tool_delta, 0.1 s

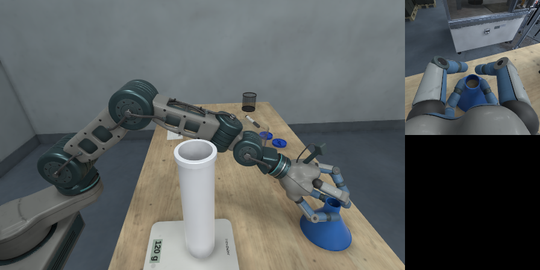R 325 413 367, 85 47 -25, -52 62 -58, 42, tips 0 -27 154, 20 0 152, 0 34 157, -34 0 157. Camera 1421, -1 50 87, 100 3 0

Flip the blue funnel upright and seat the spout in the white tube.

R502498497499498500485t500501499i499500500m500486495r515500494
